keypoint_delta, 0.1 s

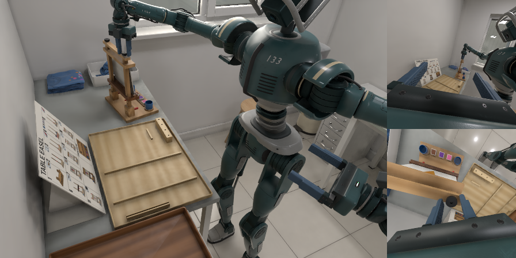R -279 518 1210, 0 100 0, 92 0 -40, 38. L 279 434 459, -77 -14 62, 63 0 78, 110. Base. Camera 876, 4 61 79, 100 -6 0

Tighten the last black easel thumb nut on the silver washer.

R500500499504500499496500503 B500500500
